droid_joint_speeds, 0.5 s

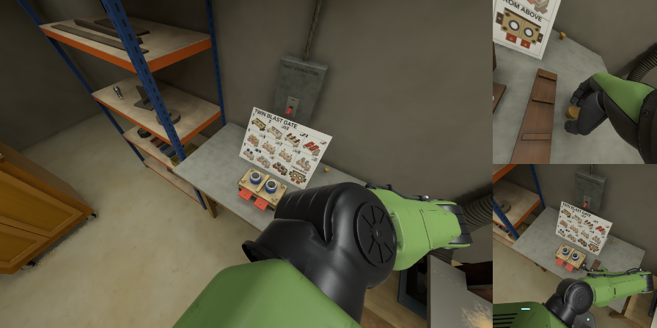R joints -58 45 113 -77 141, 63 -456 25, 0 0 -100, -29 -96 0, 39, tips 15 20 124, 24 73 126, 6 74 125, -10 40 66. Torso joints 888. Base. Head -49 52. Camera 100 -57 777, 41 -47 -78, -75 -66 0

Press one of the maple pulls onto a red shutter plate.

[0.00, 0.00, 0.00, 0.00, 0.00, 0.75, 0.000, 0.014, 0.000, 0.000, -0.021, 0.000, 0.000, -0.015, 0.000, 0.000, 0.000, 0.000, 0.000, 0.000, 0.000, 0.000, 0.00, 0.00]
